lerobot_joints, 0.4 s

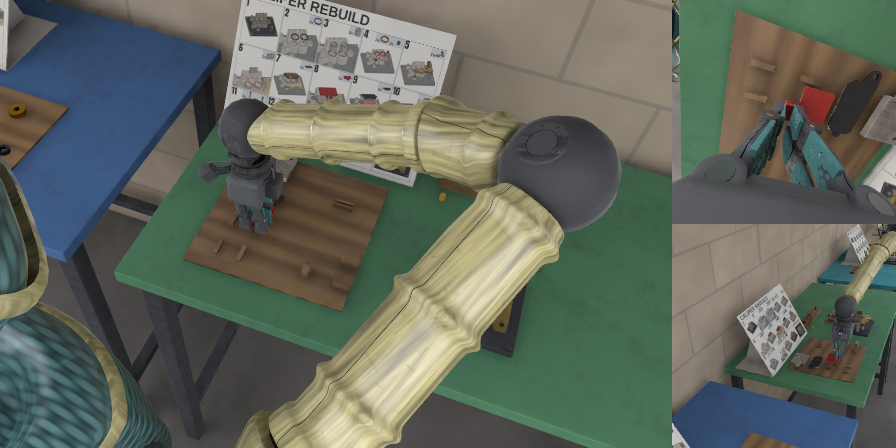R joints 122 21 59 118 108 61 -14, 593 48 63, 5 1 -100, 99 16 5, 9. Torso joints 562. Base. Camera -6 -359 971, 57 24 -78, 47 -88 7
{"j1.pos": 122.3, "j2.pos": 21.0, "j3.pos": 59.3, "j4.pos": 118.1, "j5.pos": 107.6, "j6.pos": 61.1, "j7.pos": -14.2, "grip.pos": 8, "t1.pos": 561.7, "forward.pos": 0.0, "left.pos": 0.0, "turn_left.pos": 0.0}

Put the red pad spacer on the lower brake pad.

{"j1.pos": 125.6, "j2.pos": 32.8, "j3.pos": 56.0, "j4.pos": 121.5, "j5.pos": 108.0, "j6.pos": 64.9, "j7.pos": -22.8, "grip.pos": 0, "t1.pos": 561.6, "forward.pos": 0.0, "left.pos": 0.0, "turn_left.pos": 0.0}
